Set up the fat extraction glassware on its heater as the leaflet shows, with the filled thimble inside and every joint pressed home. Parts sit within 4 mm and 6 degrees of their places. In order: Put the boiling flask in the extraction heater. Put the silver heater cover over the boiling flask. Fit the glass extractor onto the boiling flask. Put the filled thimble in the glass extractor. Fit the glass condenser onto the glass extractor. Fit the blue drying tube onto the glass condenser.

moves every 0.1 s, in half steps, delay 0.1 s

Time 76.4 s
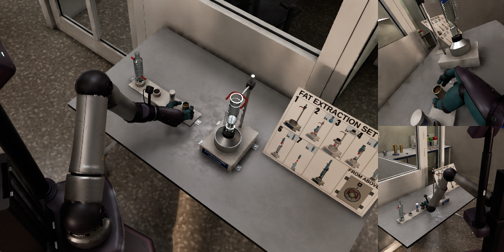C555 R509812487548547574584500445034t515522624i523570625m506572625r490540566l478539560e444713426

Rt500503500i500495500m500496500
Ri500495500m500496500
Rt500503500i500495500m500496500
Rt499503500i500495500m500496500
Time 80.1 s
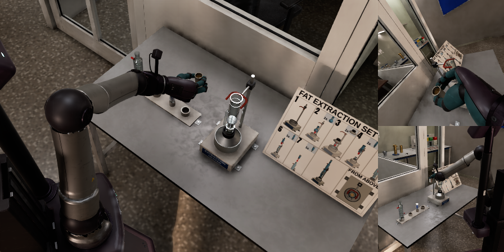C555 R522743465548547574584500445021t515525624i524561626m506562625r490543556l478542551e444673373

R576430452
R574436451
R571450452
R567468451
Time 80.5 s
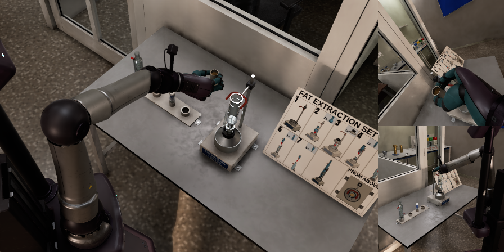C555 R533733459548547574584500445021t515525624i524561626m506562625r490543556l478542551e444671367

R561484452
R557496454
R550504459
R538508465
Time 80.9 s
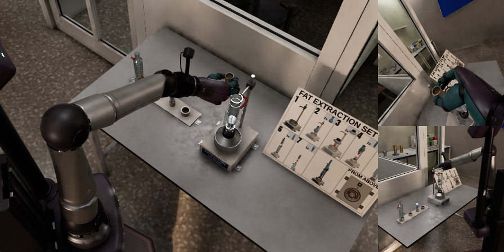C555 R543729451548547574584500445021t515525624i524561626m506562625r490543556l478542551e445671364

R527508475
R516506484
hold
hold
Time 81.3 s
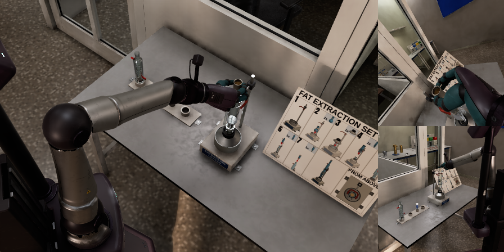C555 R549731447549547574584500445021t515525624i524561626m506562625r490543556l478542551e446671365

Rt503511498m500498500
hold
R499498497
hold
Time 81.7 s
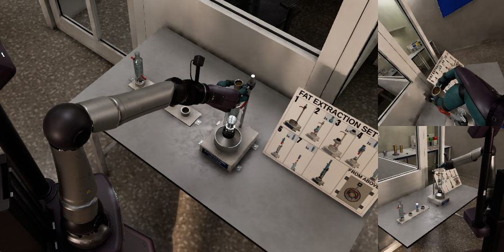C555 R549731447549547574584500445021t516525624i524561626m506562626r490543556l478542551e446671365

hold
R499498497502500501500
R499500497502500504500
R501502496504500505500
R501504496504500508500
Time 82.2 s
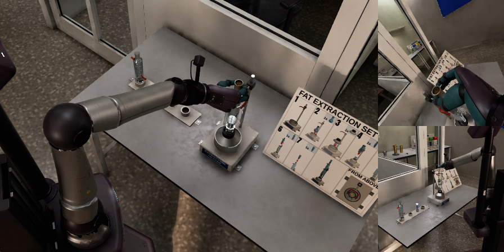C555 R549731447548547574584500445021t516525624i524561626m506562626r490543556l478542551e446671365

R502508494506500509500
R502514494506500509500
R501520496504500508500e499500512
R499526494
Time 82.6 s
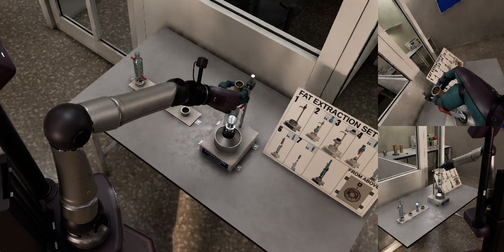C555 R550733446546547575583507445021t516525624i524561626m506562626r490543556l478542551e446671365

R498528496
R498530496
R499528497
R499524497
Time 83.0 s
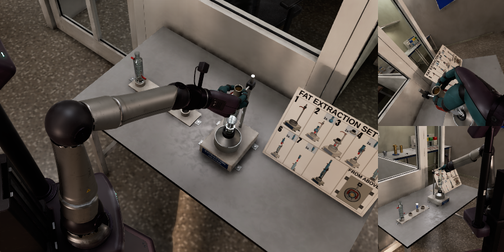C555 R550737446545547576583508445021t516525624i524561626m506562626r490543556l478542551e447671367

R499518497
hold
R499504497
hold
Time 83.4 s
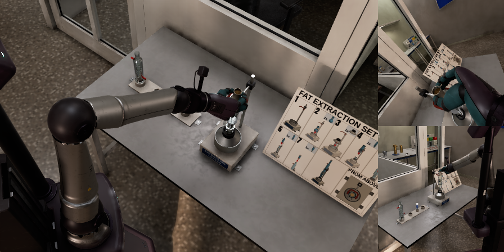C555 R550741446545547576583508445021t516525624i524561626m506562626r490543556l478542551e447672369

hold
hold
Rt501506499i499496499m500499500
R499500497t499500500i500499500m500499500
Rt500498500i500502500m500502500
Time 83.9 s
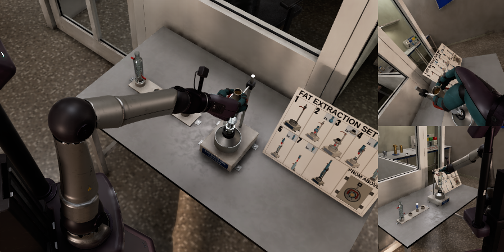C555 R550741446545547576583508445022t516525624i524562626m506563626r490543556l478542551e447672369

Rt500496500i500504500m500505500
Rt500490499i501515499m500514499r500499502l500499501
Rt500490500i500515500r500500504l501497503
Rt500497500i499510500r500499504l500499504
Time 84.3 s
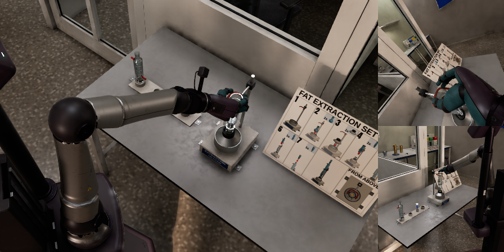C555 R550741446545547576583508445037t515518624i525570626m507571625r490543557l478541551e447672369

Ri499503500r500497504l500499503
Rt500503500r500498504l500501504
Rr500499504l501499505
Rr500500504
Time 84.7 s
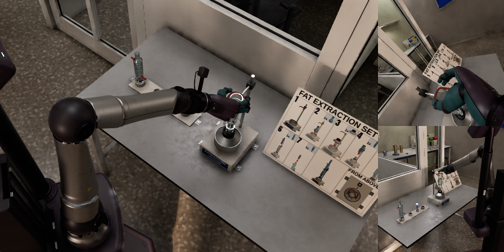C555 R550741446545547576583508445044t515517624i524576626m507577625r490540562l478540556e447672369

Rr500500502
Rr500500502
Rr500500501
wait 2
R496498495
R492496490t500499500i500501500m500501500
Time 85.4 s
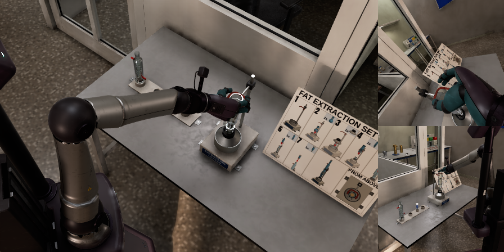C555 R550741446545547576583508445044t515517624i524576626m507577625r490540566l479539559e447672369

R485494480
R476492467t500497500i500502500m500502500
R467490456i500502500
R460488449t500497500i500503500m500503500
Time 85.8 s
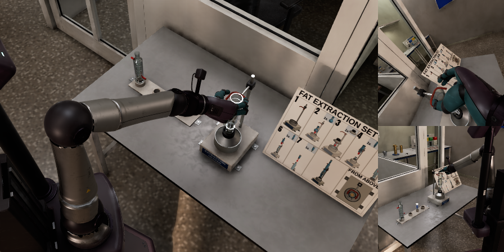C555 R547740442545547576583508445048t515515624i524578626m507578625r490540566l479539560e445671364

R451490455501500498500
R441498465t500498500i500502500
R428510492503502495500
R417522516504504491500t500498500i500502500m500501500
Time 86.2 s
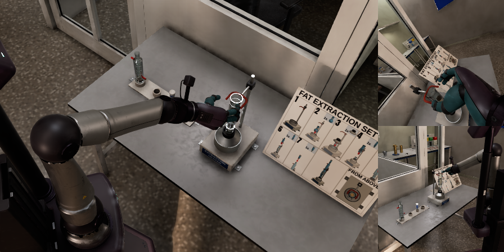C555 R539740436546547576583508445052t515513624i524580626m507581625r490540566l479539560e442670356

R408534537505506489500i500501500
R402540549506506487500i500501500m500502500
R398544554506506487500t500499500i500501500
R399544557506506487500t500499500
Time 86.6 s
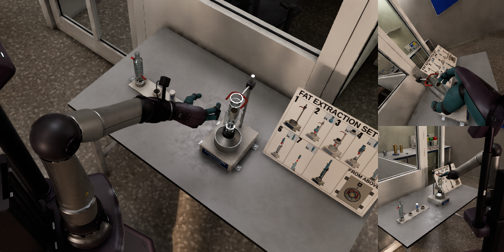C555 R522746443552541575582504442055t515512624i524582626m507582625r490540566l479539560e442670360

R403546558506506487500i500501500
R406550560508504488500t500499500i500501500m500501500
R411554563509504490500t500499500i500501500e486528606
R415558566508502491500t500498500i500501500m500501500
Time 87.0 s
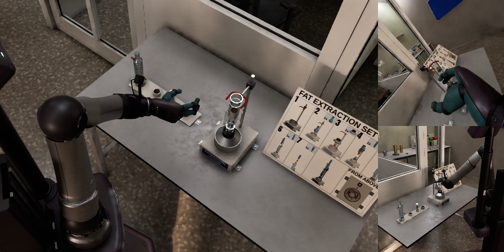C555 R508753452556535575580501440056t515511624i524583626m507583625r490540566l479539560e442672371

R418560568508500491500i500501500
R421562570508500491500i500501500m500501500
R423564571509500494500i500501500
R423564571509500494500t500499500i500501500m500501500
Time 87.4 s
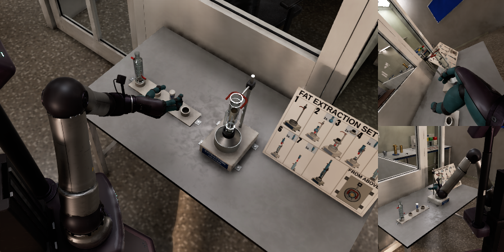C555 R493764466558528576579500439059t515509624i524584626m507584625r490540566l479539560e438681393

R423564571509500494500
R423564571509498494500t500499500i500501500m500501500
R423564571510498492500
R423564571510500492500t500499500i500501500m500502500e451582580
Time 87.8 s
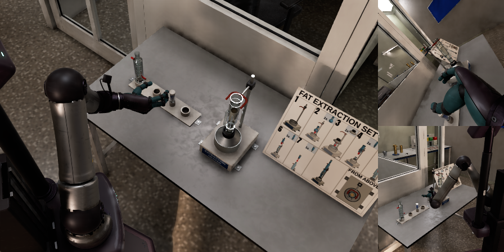C555 R482773476559522578580500439061t515509624i524585626m507585625r490540566l479539560e434689405

R423564571509500494500i500501500
R424562569509500494500t500499500i500501500
R426562571509500494500t500499500i500501500
R427560572509498494500
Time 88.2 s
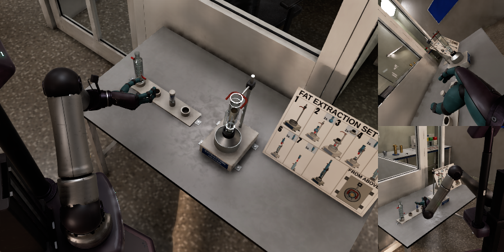C555 R469784489560516578579500439063t515508624i524586626m507586625r490540566l479539560e426703418

R435552572506498494500
R444544573505498496500
R454536575
R463530576
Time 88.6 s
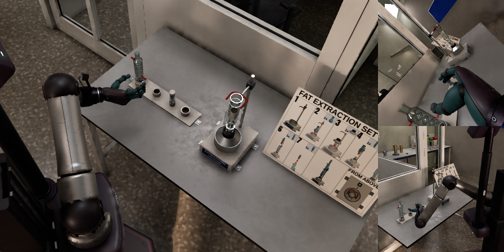C555 R459792501560511579579500439063t515508624i524586626m507586625r490540566l479539560e420718426

R472524573
R480520569t500501500
R493514560t500506500i500498500m500498500r500500499l500500499
R506510552t500502500r501500500l500500501
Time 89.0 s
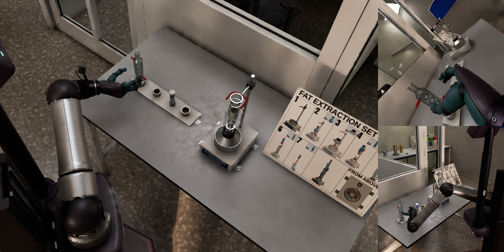C555 R454797514560511579579500439063t515508624i524586626m507586625r490540566l479539559e418730431

R516504544t500504500r500500499l500500499
R522502539t500501500i500498500m500497500r500500501l500500501
R524498533t500504500m500498500r499500500l500500499
R523498527t500499500i500501500m499500500l500500501
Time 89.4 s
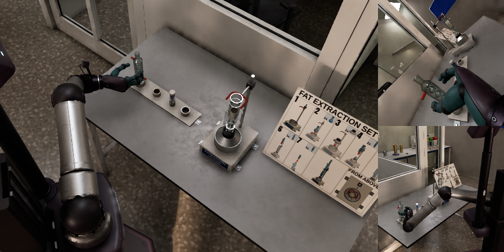C555 R456798521560511579580500439056t515512624i524584626m507583625r490540566l479539559e419737433

R518496520t500499500i500499500m500499500
R509498511
R504498505m500499500e493512503
hold
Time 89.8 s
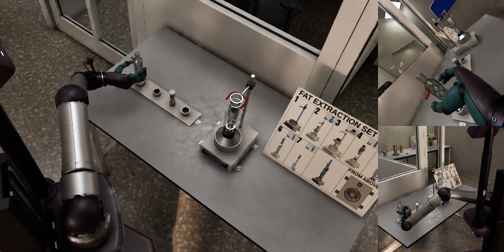C555 R459798525560511579580500440056t515512624i524583626m507582625r490540566l478539560e421740434

Rl501500500
hold
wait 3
R502498497
hold
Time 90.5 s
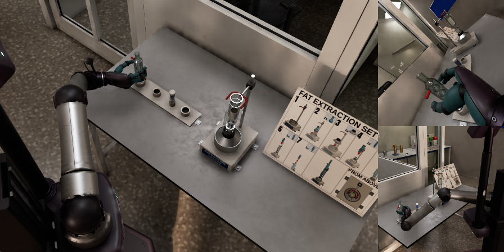C555 R459798525560511579580500440056t515511624i524582626m506582625r490540566l479539560e420740434

hold
hold
R502500497
R503500495t500508500i499496500m500497500l500500499
Rt500505500i500496500m500496500
